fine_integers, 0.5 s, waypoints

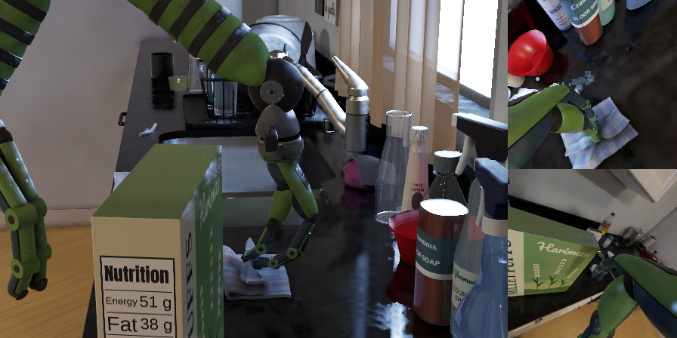R 571 3 1167, 0 0 -100, 100 0 0, 118, tips 15 -28 141, 23 110 144, 6 110 144. L 407 557 953, -41 -34 -85, -65 -54 53, 3, tips 14 -33 146, 23 -49 143, 6 -53 144. Camera 1127 -334 1408, -61 75 -27, 78 63 0
57142,331,116742,22203,22223,-39,11810,1507,-2774,14082,2316,11015,14384,617,11043,14375,40698,55692,95283,23708,-11071,-3243,277,1373,-3306,14634,2271,-4911,14251,600,-5256,14388

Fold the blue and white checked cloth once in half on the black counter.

57149,327,116737,22206,22223,-21,11810,1507,-2774,14083,2316,11015,14384,617,11042,14376,40864,55855,95096,23735,-11075,-3228,365,1523,-2806,14684,2321,-5761,14251,600,-6006,14338
